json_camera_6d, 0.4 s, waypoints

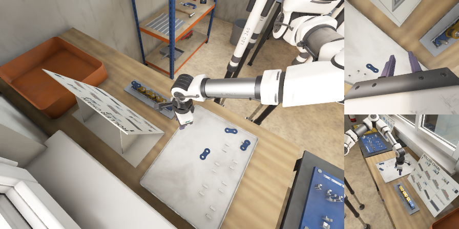R 33 34 675, -1 51 86, -34 -81 47, 35. Base. Camera 1473, 0 -51 -86
{"arm": {"position": [0.033, 0.034, 0.675], "rotation": [-0.939, 0.291, -0.186, -0.345, -0.810, 0.474], "gripper": 0.035}, "base": [0.000, 0.000, 0.000]}

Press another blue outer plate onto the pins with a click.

{"arm": {"position": [0.140, 0.137, 0.628], "rotation": [-0.664, 0.640, -0.388, -0.748, -0.573, 0.334], "gripper": 0.035}, "base": [0.000, 0.000, 0.000]}
